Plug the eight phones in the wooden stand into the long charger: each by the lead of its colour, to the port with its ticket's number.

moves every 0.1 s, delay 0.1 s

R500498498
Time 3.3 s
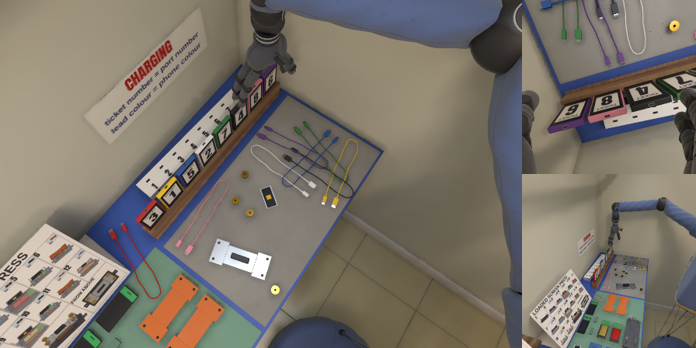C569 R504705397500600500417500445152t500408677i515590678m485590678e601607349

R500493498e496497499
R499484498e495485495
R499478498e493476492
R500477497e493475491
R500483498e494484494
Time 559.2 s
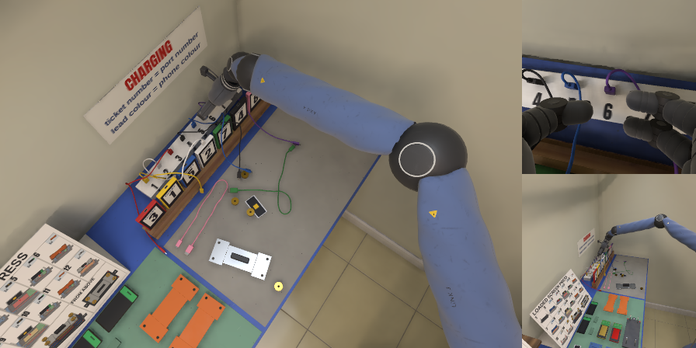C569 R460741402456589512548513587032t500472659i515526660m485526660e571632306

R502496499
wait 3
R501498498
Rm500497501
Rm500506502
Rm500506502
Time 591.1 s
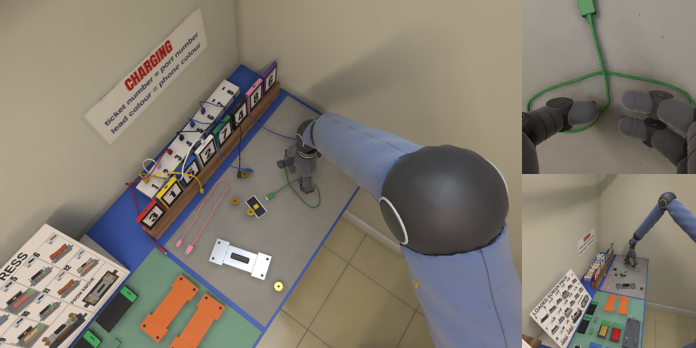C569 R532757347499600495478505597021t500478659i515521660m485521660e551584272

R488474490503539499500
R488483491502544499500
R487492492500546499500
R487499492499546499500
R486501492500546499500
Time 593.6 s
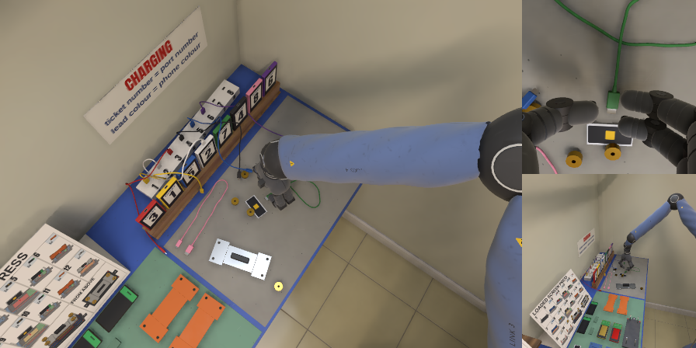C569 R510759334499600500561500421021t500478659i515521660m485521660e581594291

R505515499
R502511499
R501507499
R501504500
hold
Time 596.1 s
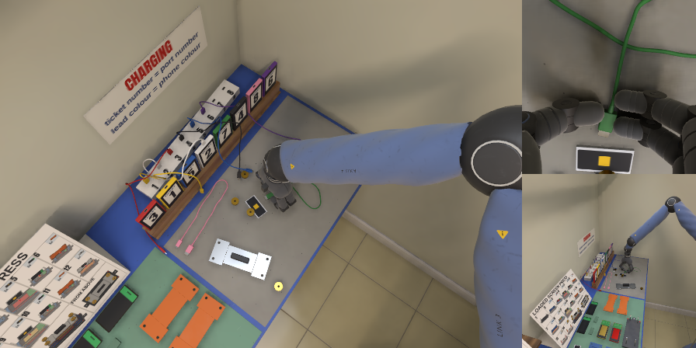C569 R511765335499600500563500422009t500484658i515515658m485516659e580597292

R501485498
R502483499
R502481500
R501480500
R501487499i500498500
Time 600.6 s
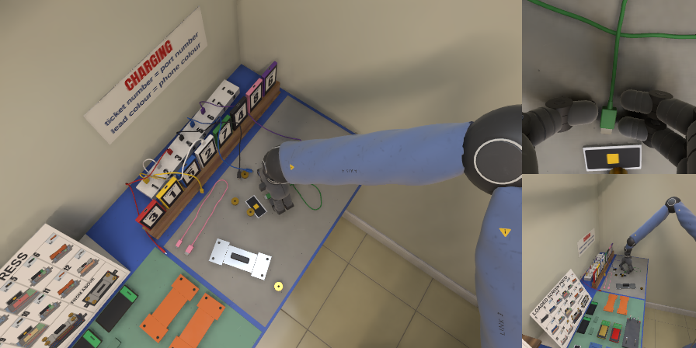C569 R511766334499600500550501413017t500480658i515519660m485519660e581599294

Rt500503500i500495500m500495500
Rt500498500i500496500m500500501
Ri500496500m500501500
Ri500495500
hold
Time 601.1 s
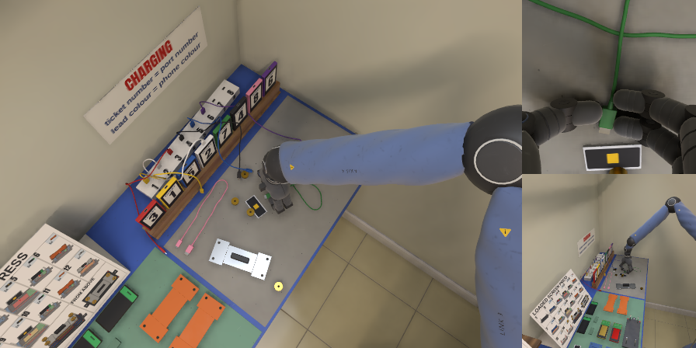C569 R511766334499600500550501413011t500481658i515512660m485516660e581599294

Ri500496500
Ri500495500
hold
Ri500495500
Ri500495500
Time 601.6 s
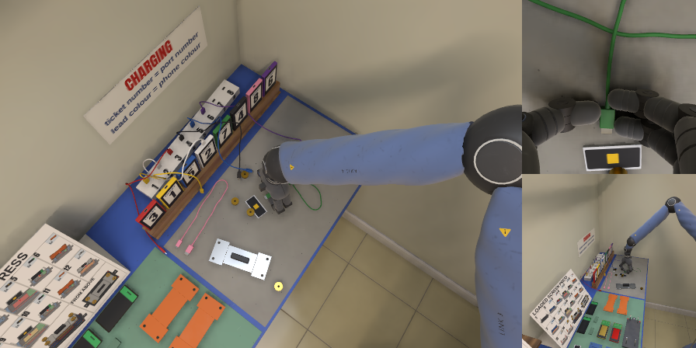C569 R511766334499600500550501413010t500480658i515507660m485517660e581599294

R501497500t500503500i500499500m500499500
R501494500t500505498i500499498m500497499
R501491500t500507498i500498498m500496499
R501488499t500504498m500497499
R501485499t500504498m500497499
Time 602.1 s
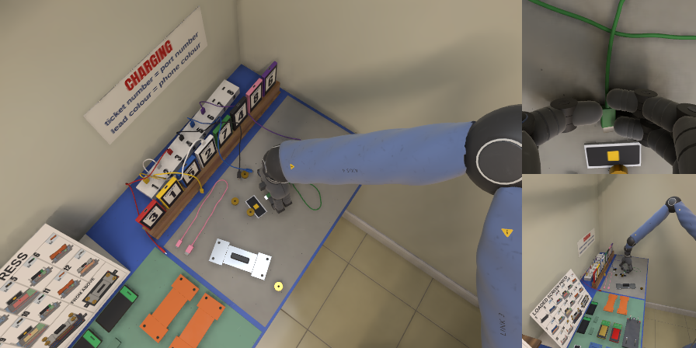C569 R511764334499600500550501413007t500482659i515507660m485516660e582597293

R501483499t500505498i500496498
R501481499i500495498m500496499
R501481499
R501486499
hold
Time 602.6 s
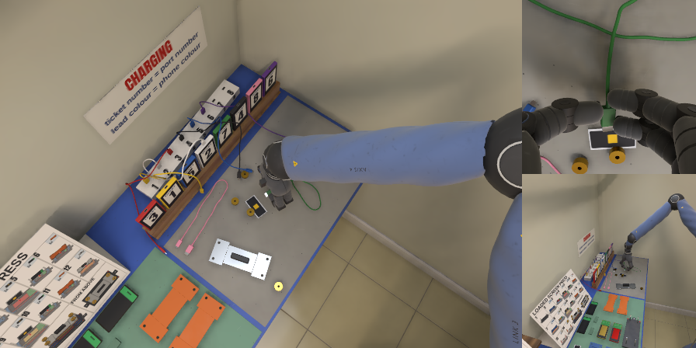C569 R511755334499600501550501413006t500482659i515507661m485515660e584592290

hold
hold
hold
hold
R502493500500499500500t500506497i500494497m500496498
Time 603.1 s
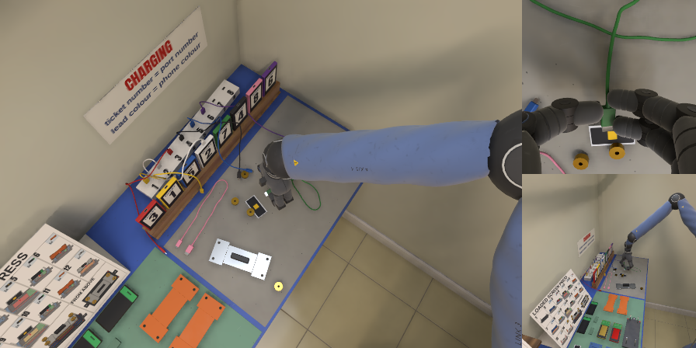C569 R511755334499600500550501413006t500482659i515507661m485515660e584592290

R504488501500497500500
R506479503500494500500
R508472504500492500500
R510462506500489500500
R512457507500486500500e503476481
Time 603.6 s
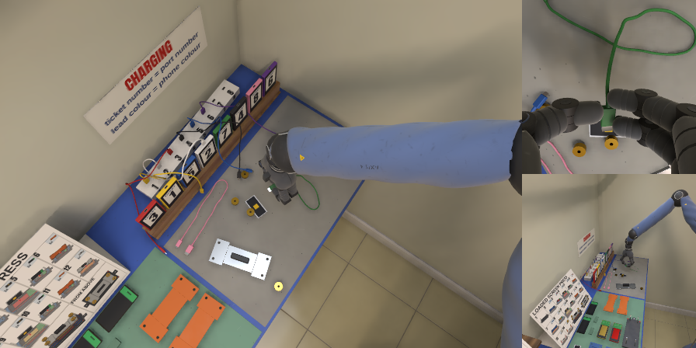C569 R514743336499600500560501420006t500483659i515507661m485515660e587583284

R513453508500483500500e502473477
R513450508501479501500
R512448508501476501500
R512445508501473501500
R510444509502470501500e512481481
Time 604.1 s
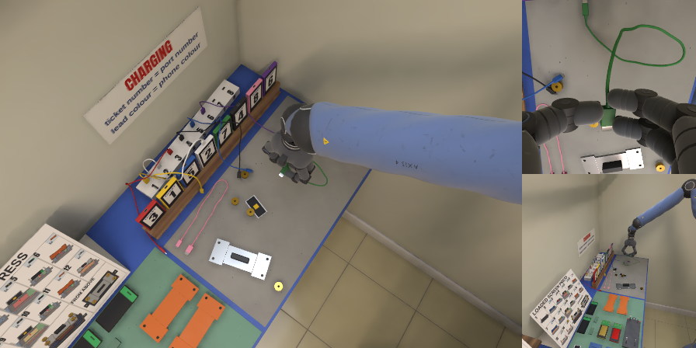C569 R520716341497600501587503451006t500483659i515507661m485515660e590566268

R510444509502469501500e525490491
R509445509502470501500e530495497
R508446509503470501500e529498498
R506448509504470502500e527500500
R504451509505471502500e524501501
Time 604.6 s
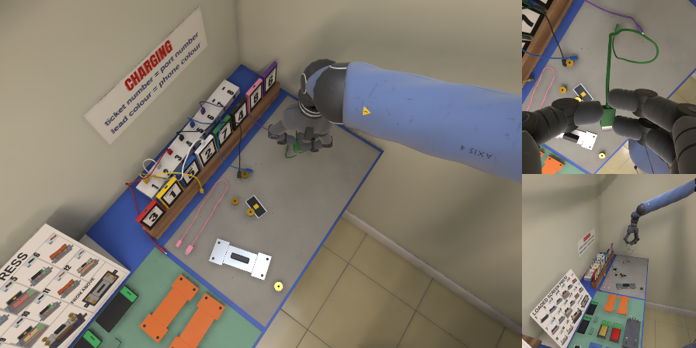C569 R524688346492600505600507507006t500483659i515507661m485515660e608561262

R503452510506472502500e522502503
R501454510506473502500e521506506
R500457510507475502500e519509508
R500458510507476502500e516509508
R499459509506478502500e511508507
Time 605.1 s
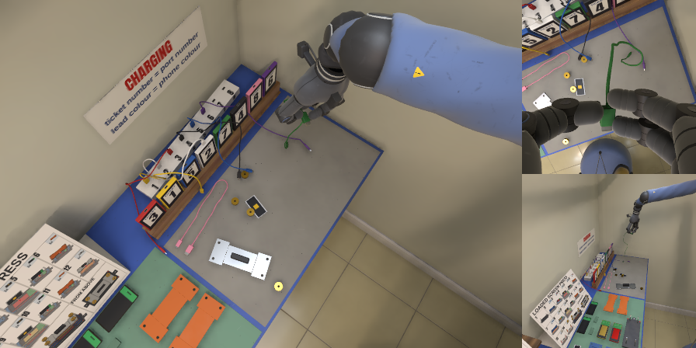C569 R524664352484598511584507554006t500483659i515507661m485515660e622562262

R498461508506481501500e506506506
R497464507506484501500e501504505
R497466506505486501500e498503504
R497470506504488500500e495503504
R497475505504491500500e493502505
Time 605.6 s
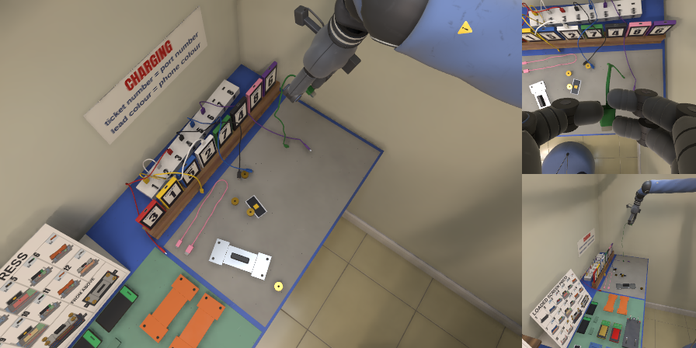C569 R522645357478596515564503577006t500483659i515507661m485515660e625563263

R499483504503494500500e494502504
R500489502502496500500e495503504
R500494500e495503504
hold
hold
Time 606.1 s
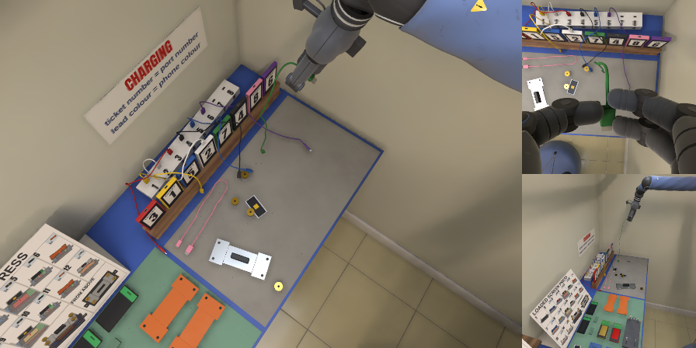C569 R522640358477596516559500581006t500483659i515507661m485515660e624563263

hold
hold
hold
R501498498
hold
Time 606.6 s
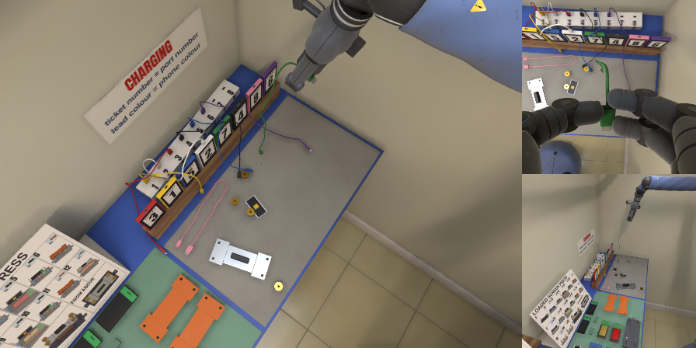C569 R522640358477596516559500581006t500483659i515507661m485515660e624563263

hold
hold
hold
hold
hold
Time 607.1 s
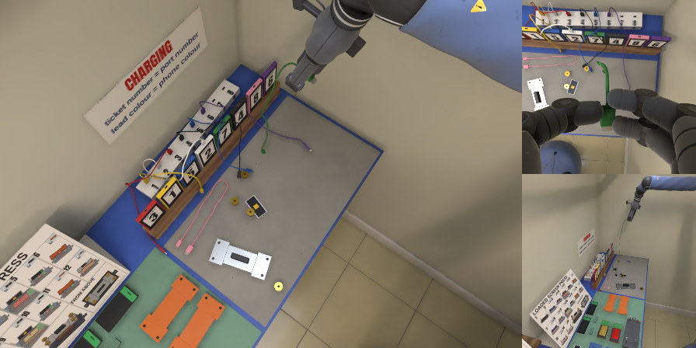C569 R522640358477596516559500581006t500483659i515507661m485515660e624563263

hold
hold
hold
hold
hold
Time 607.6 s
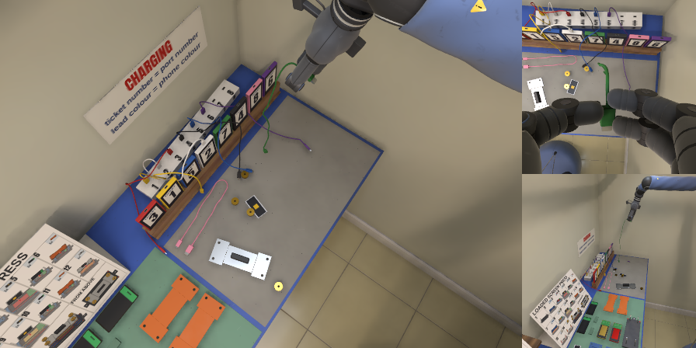C569 R522640358477596516559500581006t500483659i515507661m485515660e624563263

hold
hold
hold
R502499499
R504499498500500501500
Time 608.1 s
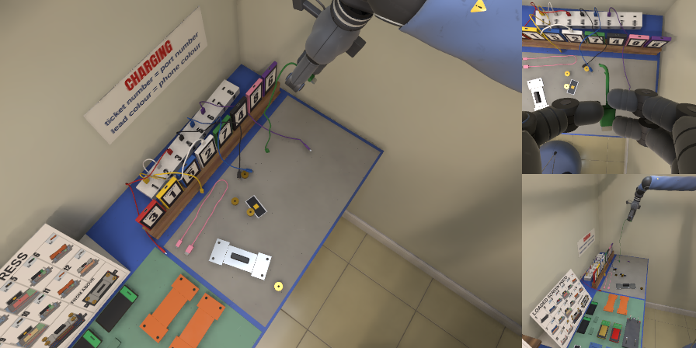C569 R522640358477596516559500581006t500483659i515507661m485515660e624563263

R508500498
R512500498e510509508
R515501498501500501500e515512510
R516502498e517512509
R517501497e516511508
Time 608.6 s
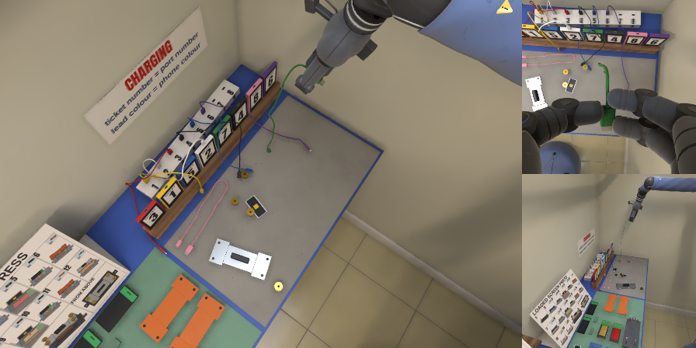C569 R528642358476595517559501581006t500483659i515507661m485515660e633566264

R516501496501500501500e516512508
R516503497e515512508
R515504498e513513510
R511509500e511518516
R507514501500500500500e510523520
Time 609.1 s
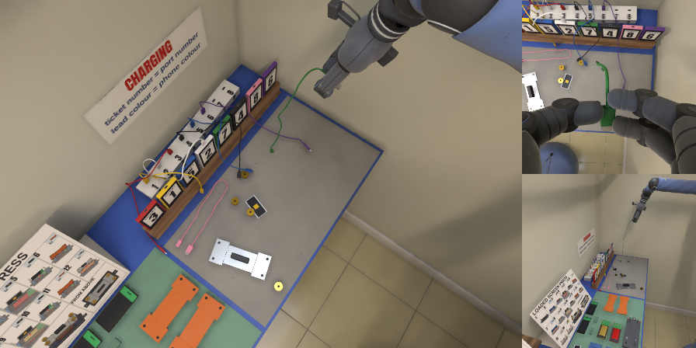C569 R536645357474595518559501581006t500483659i515507661m485515660e643573268

R504518502e506521518
R502520503
R498521505
R493519509501500500500
R487517516501500501500
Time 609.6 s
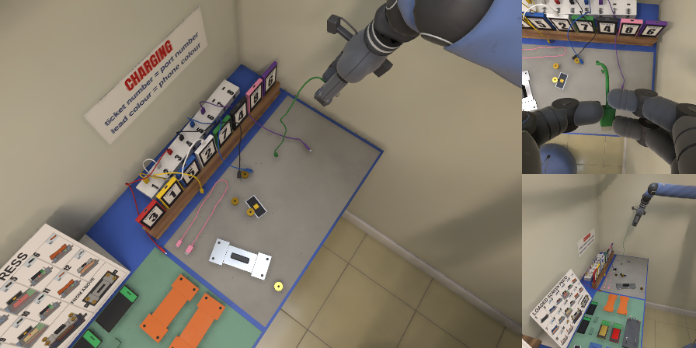C569 R536656361474595518559500581006t500483659i515507661m485515660e645580274

R482515522501500502500
R477511528502500502500
R473509531503500503500
R471509532503500503500
R472510531503500503500e466513519
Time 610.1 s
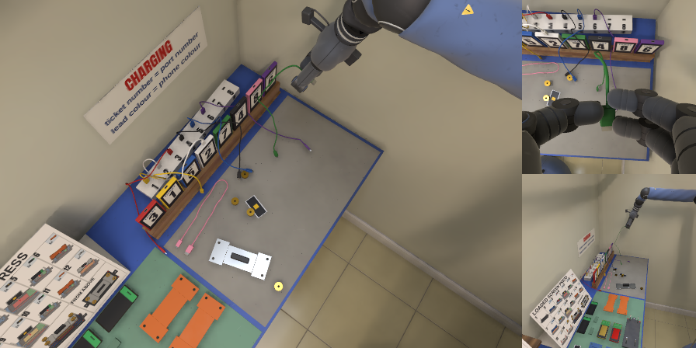C569 R523663377471593520559501581006t500483659i515507661m485515660e633586284

R473512531503500503500
R474515531503500503500
R475519530503500503500
R476521529503501504500
R475522527503501504500
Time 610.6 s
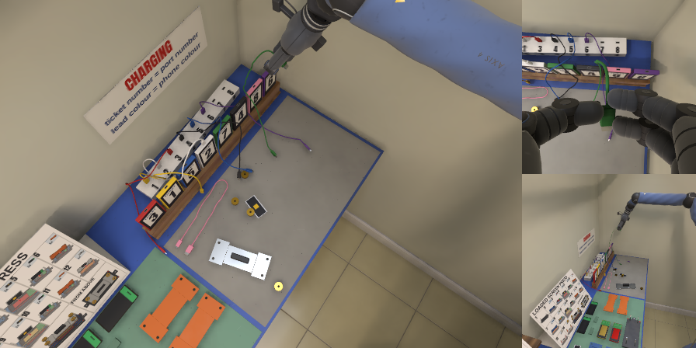C569 R509673394467591523559501581006t500483659i515507661m485515660e617594292

R475523524504500504500
R474525521504500504500
R475526518504500504500
R477525514503500504500
R480522511503500504500
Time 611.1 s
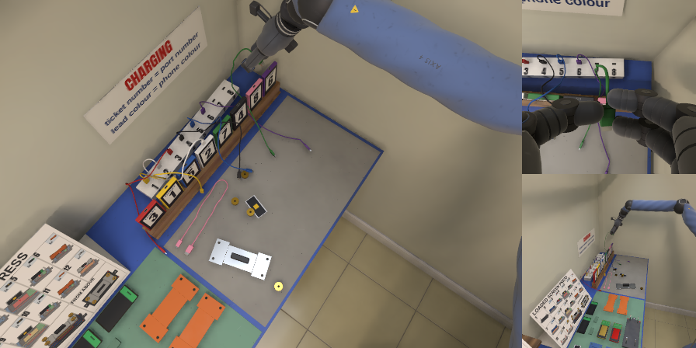C569 R495687406461588527559501581006t500483659i515507661m485515660e607606300

R485515507
R491508504502501502500
R497502502
R500499499501500501500
hold
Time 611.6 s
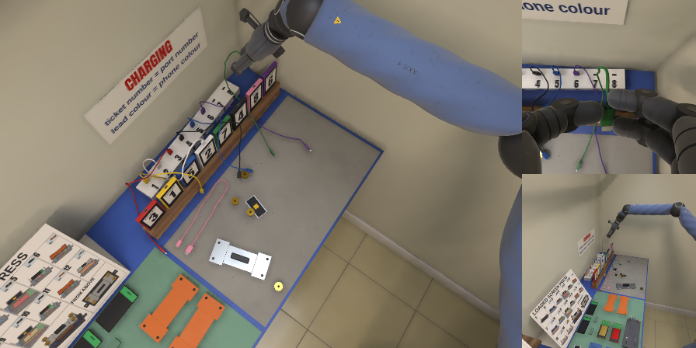C569 R490693408459586529559501581006t500483659i515507661m485515660e605610302

hold
R498500497499504502500
R492501495496509503500
R485503491493515505500
R477504488490520507500
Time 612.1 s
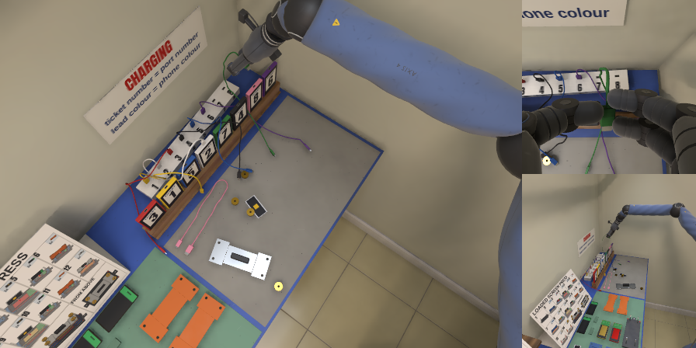C569 R486694407459586530569508572006t500483659i515507661m485515660e604613303

R474507488489522508500
R474510490490521508500
R476517495494514506500
R479522501498508504500
R481527506501503503500
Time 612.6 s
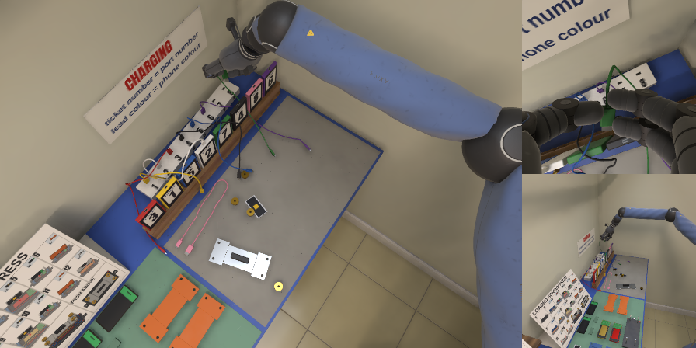C569 R473702404458586530585525546006t500483659i515507661m485515660e596624308

R482528509503500503500
R483529509503498503500
R484529509503498503500e483532508
R485529509505497502500e484531507
R486529509506496501500
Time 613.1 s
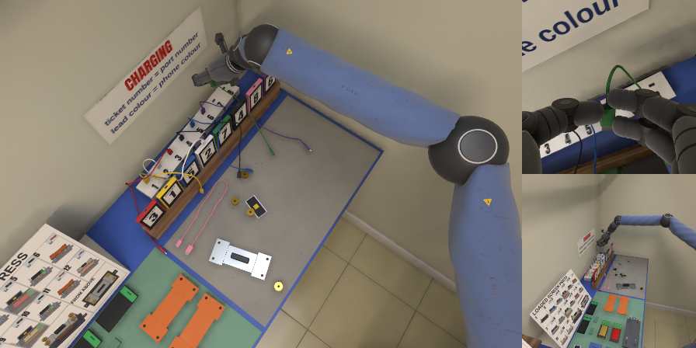C569 R463719410454582533583527549006t500483659i515507661m485515660e589636311

R489528510508493500500
R491526510510491498500
R493525510511490497500
R494523510510490498500
R496517507508492499500
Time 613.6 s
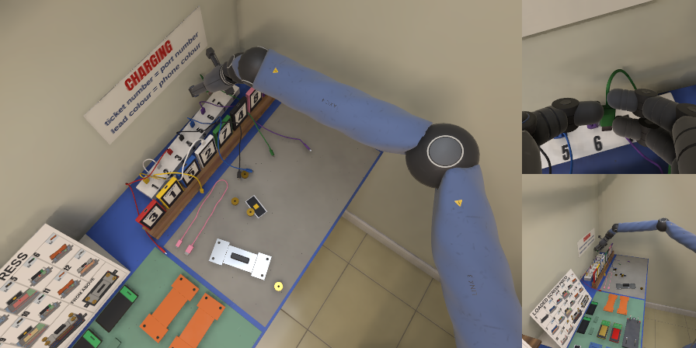C569 R457734416451579538575515565006t500483659i515507661m485515660e583644312

R497510504506495499500
R499502501
R501499499
hold
hold
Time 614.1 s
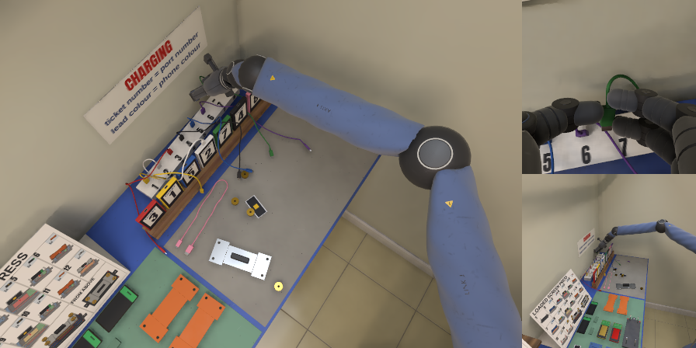C569 R456737417451577540572510569006t500483659i515507661m485515660e582645312

hold
hold
hold
hold
hold
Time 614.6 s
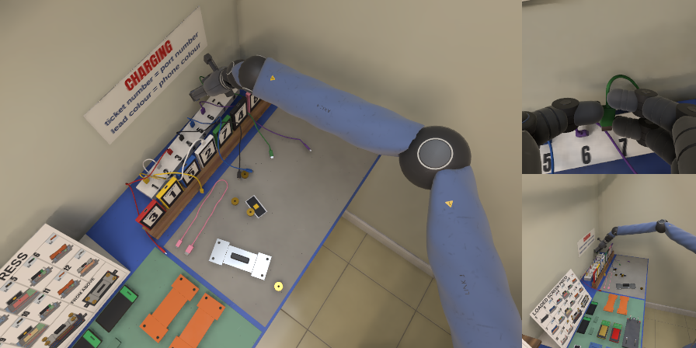C569 R456738417450577540572511569006t500483659i515507661m485515660e582645312

R502501500502498499500
R501506502504496498500
R501513506506493498500
R500518508508491497500
R500520507509491497500
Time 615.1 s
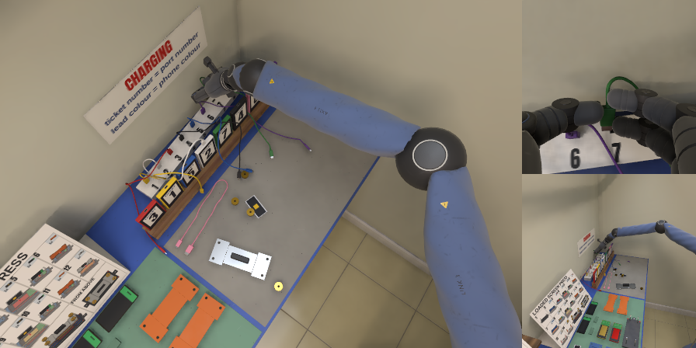C569 R455743420450576541565502576006t500483659i515507661m485515660e579648312

R499519505508493498500
R500512503505495499500
R501507501503497500500
hold
hold
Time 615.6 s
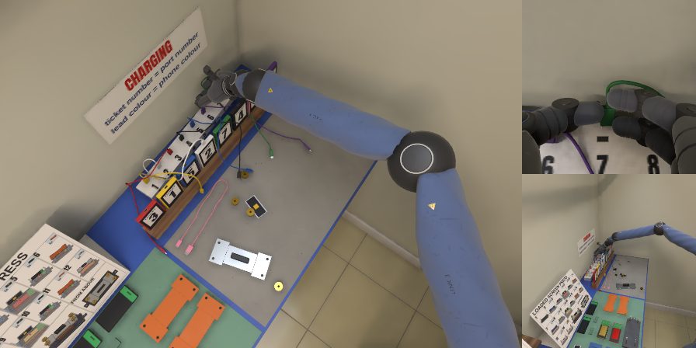C569 R455750422448574543559494581005t500483659i515507661m485514660e578651312

hold
hold
R501499498
hold
hold
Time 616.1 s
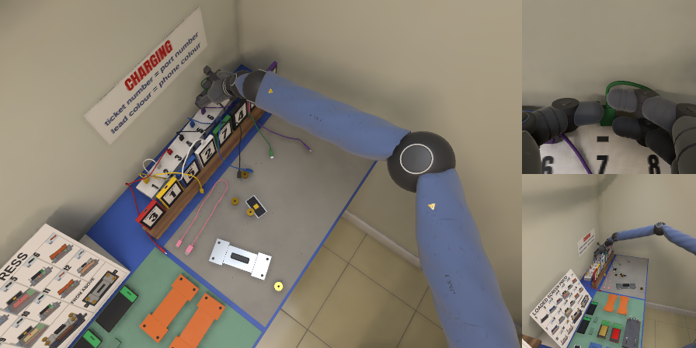C569 R455750422448574543559494581005t500483659i515507661m485514660e578651312

hold
R502500497501501499500
R504502495502502498500
R504502494502502497500
R503501495
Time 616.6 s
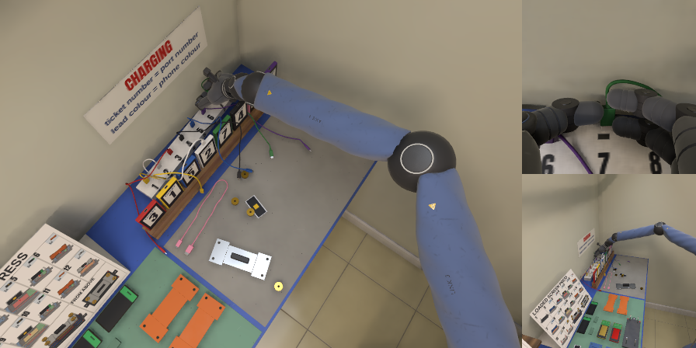C569 R455751421451574545560492579005t500483659i515507661m485514660e578650312

R503501497501501499500
hold
hold
hold
hold
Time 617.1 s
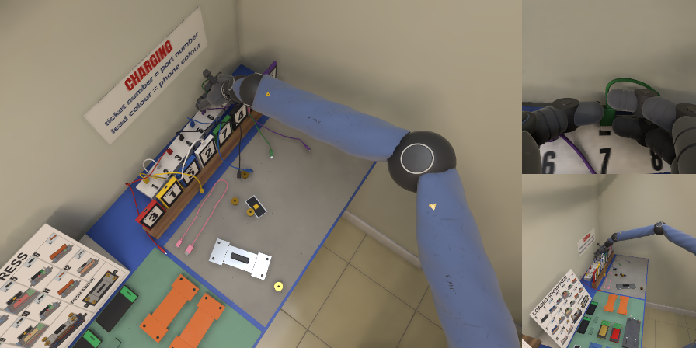C569 R456751421452575546561491579005t500483659i515507661m485515660e578650312

R502500496
R502501495t500505498i500495497m500497499
R502501495
R503502496t500504498
hold
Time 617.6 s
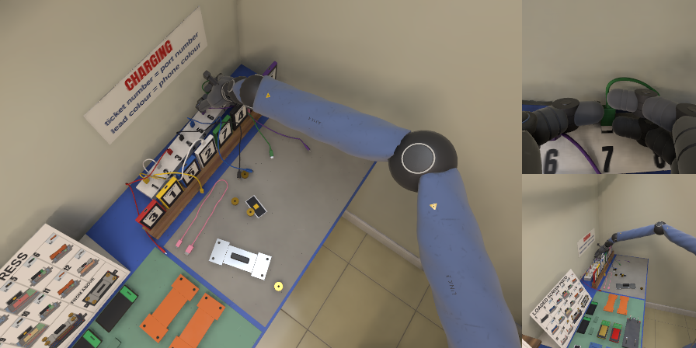C569 R456752420452575546561491578005t500483659i515507661m485515660e578650312

R503501497
R504501496500498500500e499512502
R504501496498497501500
R504500497498497501500i500495498
R504499497498497501500
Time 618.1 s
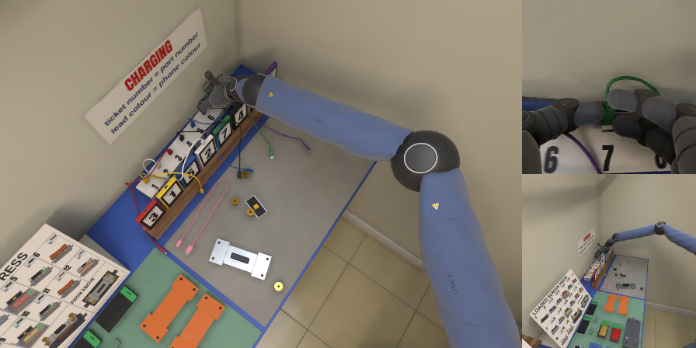C569 R457752419450575543560494580006t500483659i515507661m485515660e579650312

R504498496498496501500m500497499
R505498496498496501500
hold
hold
hold
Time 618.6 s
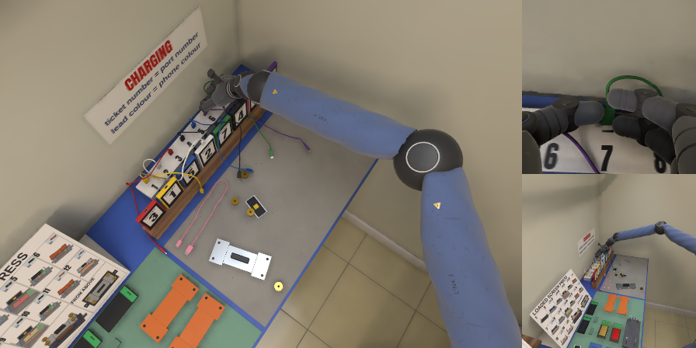C569 R458752419448576538557498582005t500483659i515507662m485515661e580649312

hold
R503499499497498503500
R504500501493496505500
R505501501491495506500
R504502500491496506500
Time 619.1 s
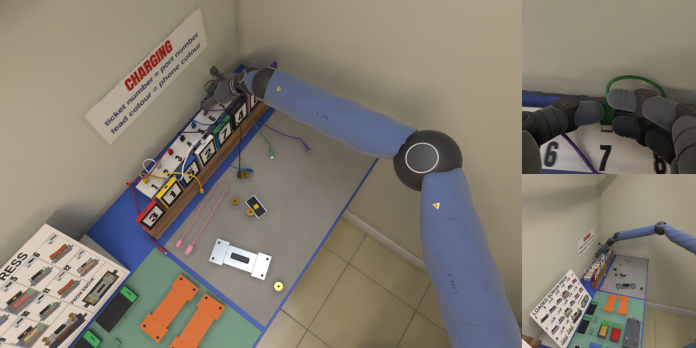C569 R458752419442576530554508584005t500483659i515507662m485514660e581651313

R504502499494497504500
R503502499496498502500
R503501498
R503501497499499500500
R504500496499500499500
